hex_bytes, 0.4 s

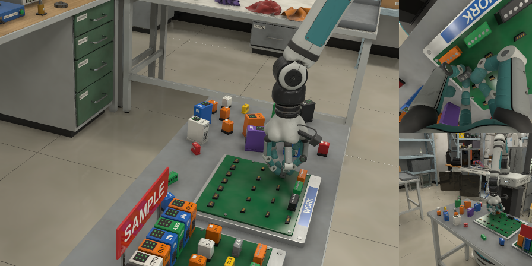R 264 654 1115, 9 100 -3, -93 10 34, 13, tips 0 -14 147, 26 -8 109, 8 12 147, -7 12 147, -25 -8 108. Base. Camera 685, 4 46 89, 100 -8 0

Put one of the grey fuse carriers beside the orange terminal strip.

800800800800800800DCB80076C81680080080082A8528157D6854812800800800800800800
